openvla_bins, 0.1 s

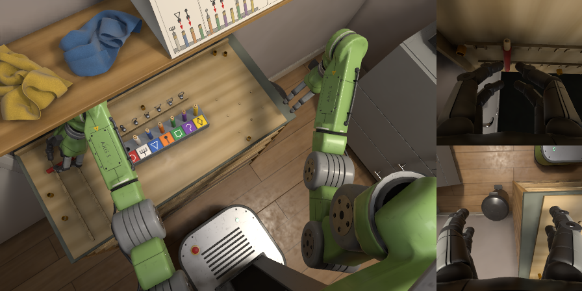R 294 -169 925, -8 27 96, -82 52 -21, 126, tips 18 -74 147, 18 74 147, -18 74 147, -18 -74 147. L -462 43 815, -61 54 58, 56 81 -17, 18, tips 19 17 147, 18 -17 147, -18 -17 147, -18 17 147. Base. Camera 894, 8 -27 -96

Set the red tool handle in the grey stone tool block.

128 128 128 128 128 128 255 128 128 128 128 128 128 128 128 128 128 128 128 128 128 128 128 128 128 36 128 128 128 128 128 128 128 128 128 128 128 128 128 128 128
